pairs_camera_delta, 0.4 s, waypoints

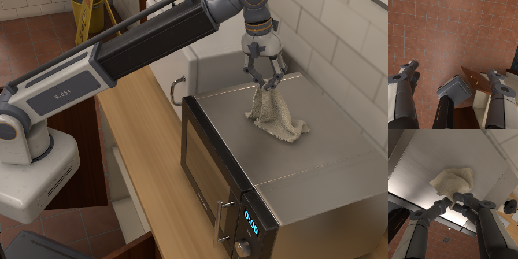R 176 -113 1122, 21 74 64, 86 16 -48, 2, tips 0 -12 147, 12 7 144, -12 5 144. L -1054 -525 1680, -13 61 78, 89 -28 36, 126, tips 0 74 145, 12 -73 147, -12 -73 146. Camera 1982, 4 -75 -66

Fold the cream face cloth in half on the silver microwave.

R: position x=-3 y=+3 z=+3 rotation rx=+0.1 ry=-0.9 rz=+1.0 grip=-2 thumb thumb_x=+0 thumb_y=+9 thumb_z=-3 index index_x=+0 index_y=-7 index_z=-3 middle middle_x=+0 middle_y=-6 middle_z=-3 | L: position x=+0 y=+0 z=+0
